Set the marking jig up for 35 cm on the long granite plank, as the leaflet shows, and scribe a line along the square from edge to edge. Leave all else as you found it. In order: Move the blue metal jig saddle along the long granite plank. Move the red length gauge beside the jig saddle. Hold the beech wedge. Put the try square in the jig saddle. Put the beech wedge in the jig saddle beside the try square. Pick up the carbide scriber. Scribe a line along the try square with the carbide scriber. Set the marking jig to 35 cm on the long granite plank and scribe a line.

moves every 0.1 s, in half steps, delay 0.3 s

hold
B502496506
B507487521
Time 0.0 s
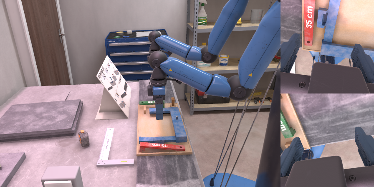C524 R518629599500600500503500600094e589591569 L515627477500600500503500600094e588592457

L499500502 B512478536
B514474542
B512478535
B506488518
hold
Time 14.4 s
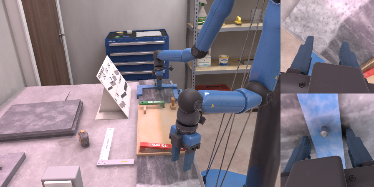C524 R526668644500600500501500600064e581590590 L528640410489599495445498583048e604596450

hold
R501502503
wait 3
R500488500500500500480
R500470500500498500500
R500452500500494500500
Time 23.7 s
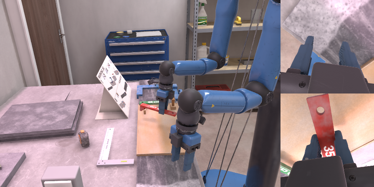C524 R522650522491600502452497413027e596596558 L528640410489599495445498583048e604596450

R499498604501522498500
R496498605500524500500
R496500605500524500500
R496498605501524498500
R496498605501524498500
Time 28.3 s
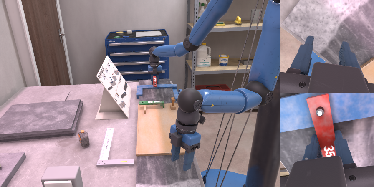C524 R519665657500600501400500501027e572581602 L528640410489599495445499583048e604596450

R502502497500500500517
hold
hold
hold
hold
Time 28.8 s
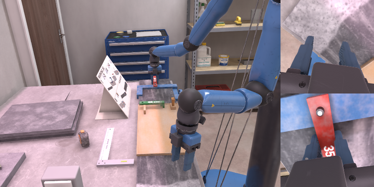C524 R519665657500600501400500501027e572581602 L528640410489599495445498583048e604596450

R500500500
hold
hold
hold
hold
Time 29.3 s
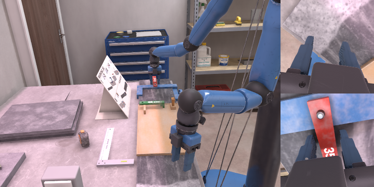C524 R519666657500600501400500500044e572581601 L528640410489599495445498583048e604596450

R501484498500502500505 L504500491
R501466498 L505500482
R501450498 L505500477501500498500
R502438497500502500500 L507500474
R503430485498506499500 L507498467502500497500
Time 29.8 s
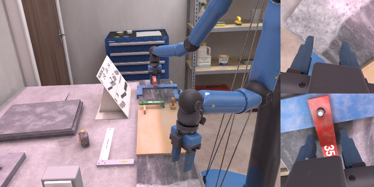C524 R519663657500600501400500501044e572582601 L528640409489599495445498583048e604596450

R505430470498508499497 L509498460
R506448447498510499500 L510500454500500496500
R508468424497514501500 L513502451500500496500
R512484408497516501500 L514502449502500497500
R513496399497518501500 L515502448502500497500
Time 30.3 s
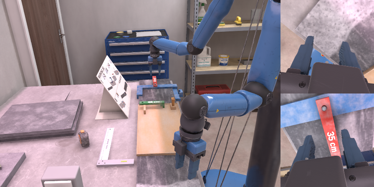C524 R520646652499600501400499506049e576586596 L530640400492600496445498583048e601595447

R514500394497518501500 L515502448500500496500
R514502390497518501500 L513502447500500496500
R515502393497518501500 L514500449502500497500
R518500395497518501500 L513498454502500497500
R516500394497518501500 L513498458500500496500
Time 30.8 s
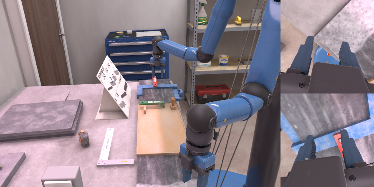C524 R523642625498600500403499522046e587593580 L534641385496600498445499583048e597593440

R515502393496518500500 L512498463500500496500
R515502393496518500500 L508500469
R515504393496518502500 L505504477
R514504390496518502500 L505504482
R513502392497518501500 L504504486501500498500
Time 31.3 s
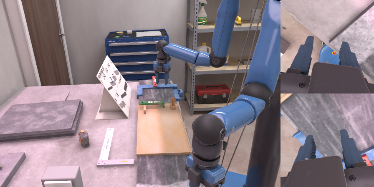C524 R527642596498600498408499539046e601597568 L537641373499600500445500583048e593590432

R513502392497518501500 L503504492
R514502390494518501500
R516502391494518501500
R516500394496518502500 L500498500
R515500395497518501500
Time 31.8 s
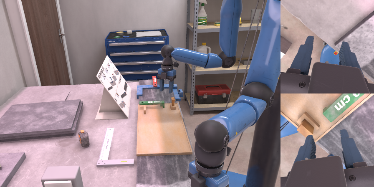C524 R531643565496600497416498555046e612597564 L538642369500600501445499583048e591588429

R514500397496520500500
R512500396494520501500
R512500393496518502500
R513498392497518501500
R514498390496518500500
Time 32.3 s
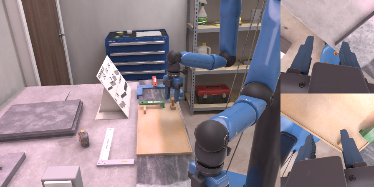C524 R536643536494600496428499569046e613597567 L538642369500600500445500583048e591588428

R511500398496518500500
R510502414497516501500
R508500436497510501500
R505500456497506501500
R502500478
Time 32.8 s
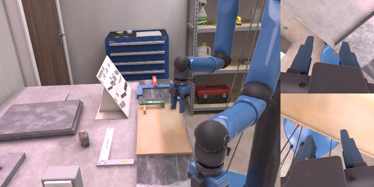C524 R539643508493600496441499581046e605597563 L538642369500600500445500583048e591588428

hold
hold
hold
hold
B501499497
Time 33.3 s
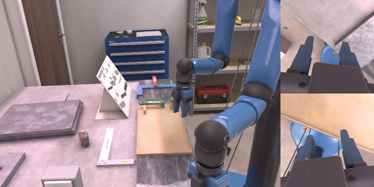C524 R541643500492600495444500583046e601597559 L538642369500600500445500583048e591588428

B502499488
B503498475
B505497462
B507496451
B508496441
B508495434
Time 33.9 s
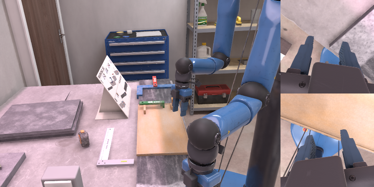C524 R539643504492600495448500585046e602597561 L532642373500600501448499586048e587588431

B509494430
B509494428
B509494428
B509495430
B509495435
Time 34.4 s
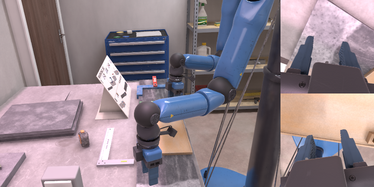C524 R535643528491600497469500595046e610597569 L498642403500600501469500595048e565588446

B507496443
B506496454
B505497465
B503499477
B501500490
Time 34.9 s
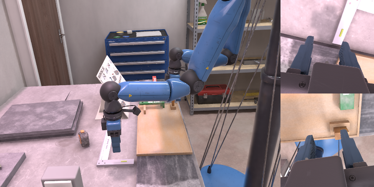C524 R537643556490600499494500600046e620597575 L469642444500600500495500600048e545588468

hold
hold
hold
hold
hold
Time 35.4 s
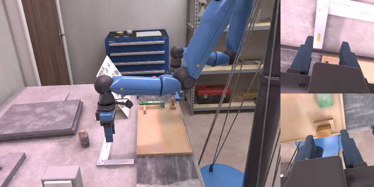C524 R539643563490600500502500600046e623597577 L463642457500600500502500600048e540588475

R500504498 L494514498
R502508496 L486532494
R502510494500498500500 L480548491
R500512494 L476560489500498500500
R500510496 L476562489
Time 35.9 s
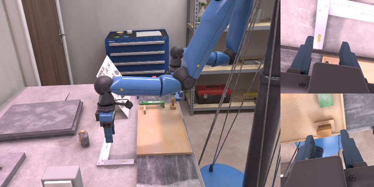C524 R539643563490600500502500600046e623597577 L462644457500600500502500600048e540588475

R502508496 L478558489
R502508496 L482546491
R502506498 L486532494
R502504498 L494516498498498502500
L498502500
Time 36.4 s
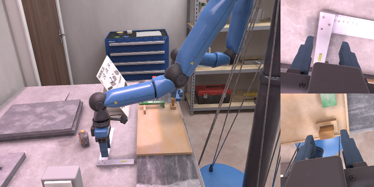C524 R540646561490600500501500600046e623597577 L456660454501600501501499600048e531583472

hold
hold
R500512502 L500510500
R498524502 L500522500502502500500
R498528500500498502500 L502524498
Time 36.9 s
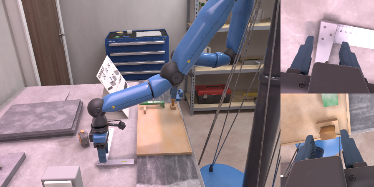C524 R540647561490600500501500600046e623597577 L454664453500600500500500600048e528581472

R500526500 L500522498
R502522500 L500518500500500502500
R500516500 L502514500
R500508500 L502508500
hold
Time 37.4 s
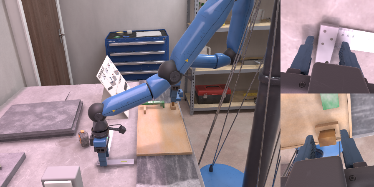C524 R540653561490599500500500600046e624597577 L454669453500600501501499600048e525579471

L500500500
R500500500500500500460 L500500500500500500460
R500500500500500500460 L500500500500500500460
R500500500500500500460 L498500500500500500460
hold
R500500500500500500460
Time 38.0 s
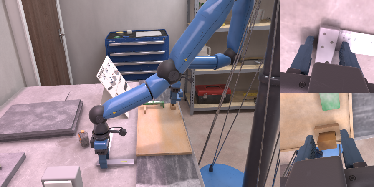C524 R540655561490599500500500600046e624597577 L454671453500600501501499600048e525578470

L500500500500500500465
hold
hold
hold
hold
R502486500 L502484500
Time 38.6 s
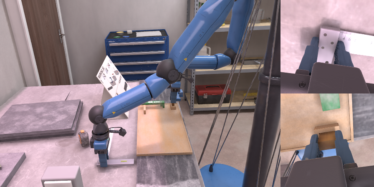C524 R540655561490599500500500600029e624597577 L454671453500600501501499600031e524578470

R502474500 L502464500500498500500
R502468500 L500440502
R504466504 L502422504500496500500
R511468518 L508412506500494500500
R519474533 L514412510502494498500
R528484553 L529428525502494498500
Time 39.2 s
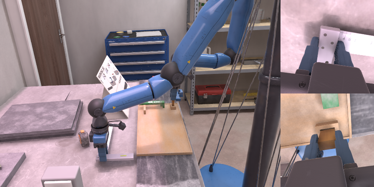C524 R540650561490599500500500600029e624597577 L454662453499600500500500600031e529581472

R534494571 L543450541500494500500
R543500583 L562476556500494500500
R545500587 L572492566502494498500
R545500589 L578498569502494498500
R545500589 L580498569502494500500
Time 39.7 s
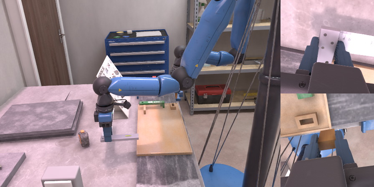C524 R547645575490599500500500600029e631597578 L462643460499600500494500600031e539588476

R543500587 L578500571502494500500
R543502587 L576500574502494498500
R541502589 L576502574502494498500
R541504589 L574502574502494500500
R541502589 L574498576502492500500
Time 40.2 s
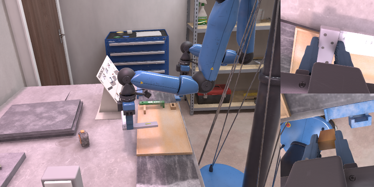C524 R559645599489599499500501600029e640596575 L484643479499600500488500599031e561595483

R543500589 L575498578502488498500
R545500589 L573500578502486498500
R545500589 L569500580502484500500
R543502589 L567500584502482500500
R541502589 L565498588504480498500
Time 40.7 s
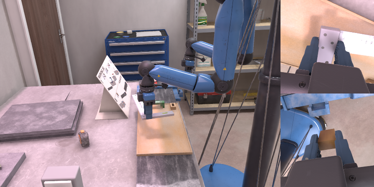C524 R571646624489599499500501600029e638596572 L505643500499600499479500598031e581597484

R539502579 L559498590504476498500
R534502567 L555498592502474498500
R526504551 L551498596502470500500
R515508534 L547498599504468500500
R509506518 L543498595504466500500
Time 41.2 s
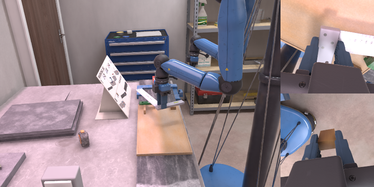C524 R582646647489599500500500600029e631597578 L523643524499600499459500591031e587596478

L539500591504464498500
L533498591504464498500
L527496591502464500500
L525496589502464500500
L525498585504464500500
